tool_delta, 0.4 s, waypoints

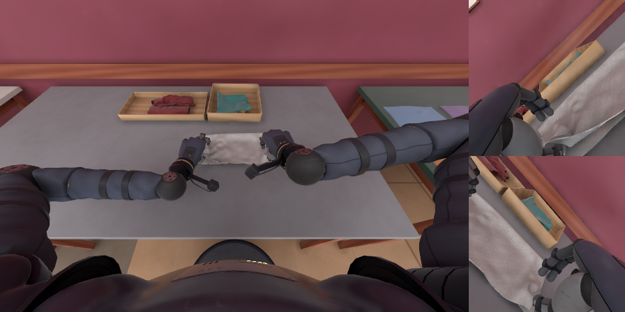R 112 419 321, 5 95 32, -21 -30 93, 25, tips 15 27 124, 24 67 125, 6 67 125, -10 40 66, -21 39 59. L -114 468 362, 5 82 58, -21 57 -79, 41, tips 15 -19 124, 24 -75 125, 6 -75 125, -10 -40 66, -22 -39 59. Base. Head 0 54. Camera 507, 0 81 58, 100 0 0

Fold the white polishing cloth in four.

R500500500500500500499t500499500i500500500r500500500l500500499 L499506498500500500486t500492500i500507500m500508500r500500500l500500500 B500500500
